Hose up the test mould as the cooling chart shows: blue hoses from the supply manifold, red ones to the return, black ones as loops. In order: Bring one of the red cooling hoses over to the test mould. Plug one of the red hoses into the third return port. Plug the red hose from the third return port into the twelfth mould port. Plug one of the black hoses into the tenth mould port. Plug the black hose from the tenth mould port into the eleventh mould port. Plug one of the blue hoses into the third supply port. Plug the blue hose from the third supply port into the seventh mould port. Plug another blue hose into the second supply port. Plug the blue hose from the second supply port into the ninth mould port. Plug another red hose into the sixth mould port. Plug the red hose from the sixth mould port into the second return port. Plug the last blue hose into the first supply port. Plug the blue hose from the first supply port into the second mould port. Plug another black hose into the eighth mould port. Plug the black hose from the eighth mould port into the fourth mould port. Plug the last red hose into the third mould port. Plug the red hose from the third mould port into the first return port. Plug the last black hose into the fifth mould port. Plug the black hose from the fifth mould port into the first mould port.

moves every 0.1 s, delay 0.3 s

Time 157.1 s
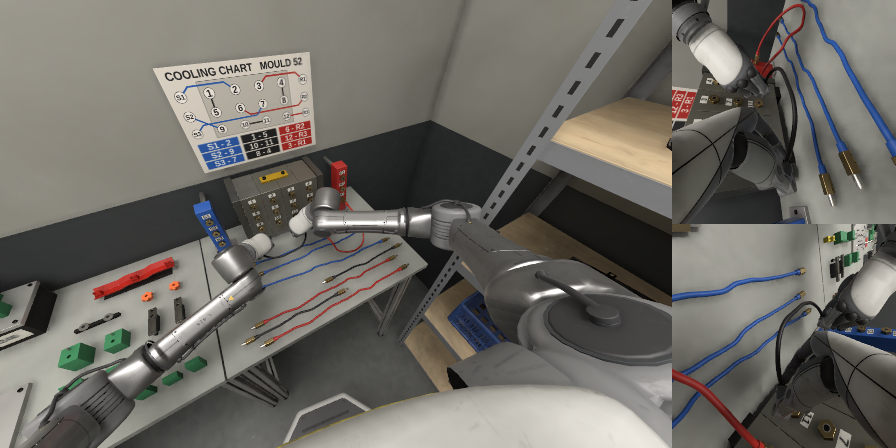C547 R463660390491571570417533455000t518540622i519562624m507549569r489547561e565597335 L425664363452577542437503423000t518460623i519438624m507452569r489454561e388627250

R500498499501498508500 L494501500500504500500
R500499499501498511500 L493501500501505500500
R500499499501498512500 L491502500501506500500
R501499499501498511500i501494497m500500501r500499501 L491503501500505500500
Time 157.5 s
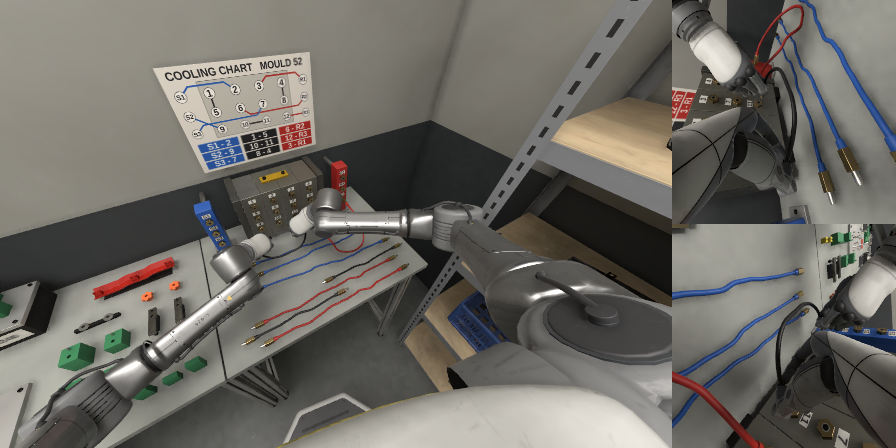C547 R463660390487570570416530454000t518540622i519562624m507549569r489547561e566598334 L424664363453577543435503424000t518460623i519438624m507452569r489454561e388627250

R500498499501498510500 L492502501500505500500
R500499499501499509500 L494502501500504500500
R500499499501499507500 L495501500500503500500
R500499499501499505500i501495498 L496501499500502500500
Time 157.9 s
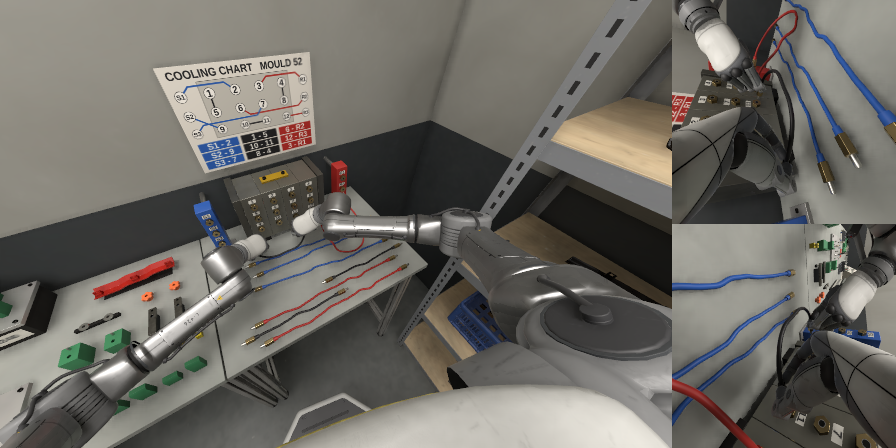C547 R463659391475567570414517452000t518540622i519562624m507549569r489546561e571601331 L421665364456576547430503429000t518460623i519438624m507452569r489454561e383624249

R501500499 L498500499
hold
hold
hold
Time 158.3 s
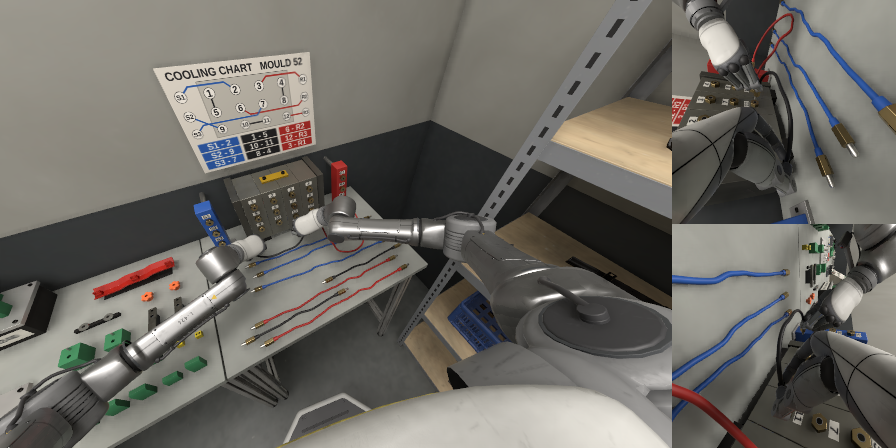C547 R462659391468563570413510451000t518540622i519562624m507549569r489546562e573603330 L419666365458576549427503432000t518460623i519438624m507451569r489454561e381622249

R500498500499500500500
R499497501498500499500
R498497503497500498500
R498497504496501497500
R498497503496501498500i501494497
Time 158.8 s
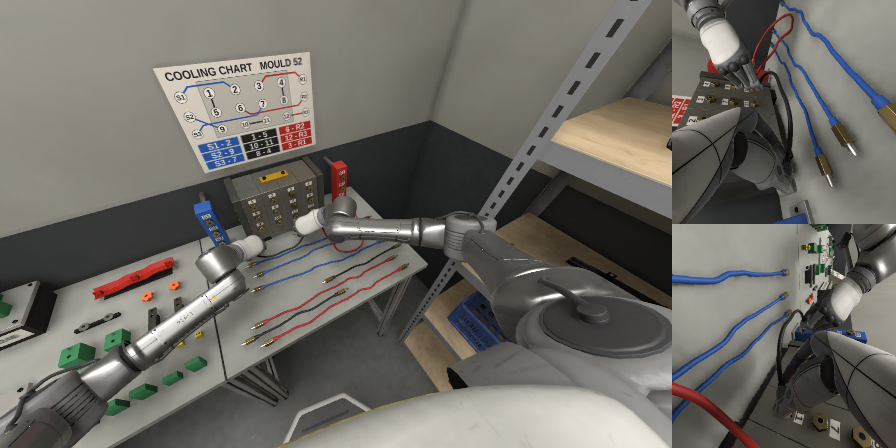C547 R462659391468564570413509451000t518540622i519562624m507549569r489546562e573602330 L419666365458577549427503432000t518460623i519438624m507451569r489454561e381622249

R499498501498500499500
R499498501i501494498
R500499501
R499499501
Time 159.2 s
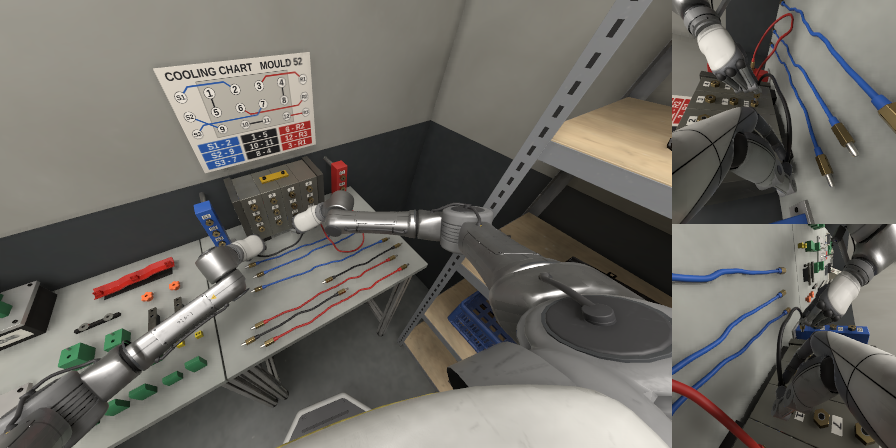C547 R462659393470568567413509452000t518540622i519562624m507549569r489546562e571598333 L419666365458577549427503432000t518460623i519438624m507451569r489454561e381622249

hold
R499498500
R499498500
hold
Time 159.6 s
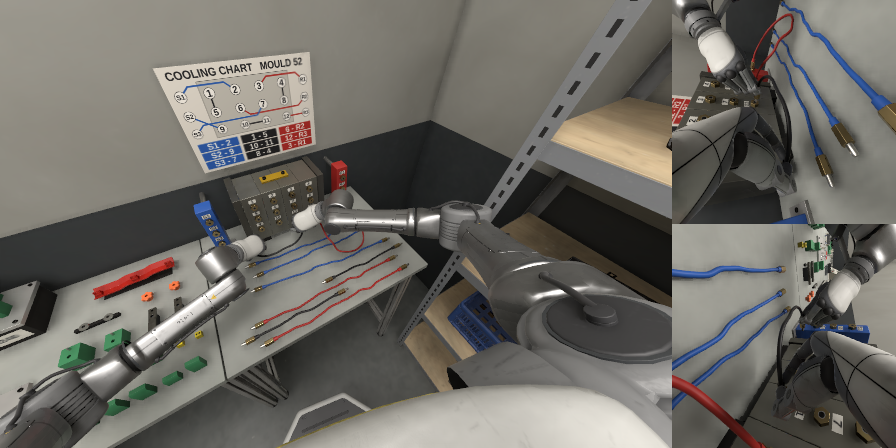C547 R461659394470568567413509451000t518540622i519562624m507549569r489546562e570597334 L419666365458577549427503432000t518460623i519438624m507451569r489454561e381622249

R498499501t500506498i501493497
R498499502t500507498i501492496m500500499r500501499
R500499499t501509497i502491496
Rt501509497i502491496
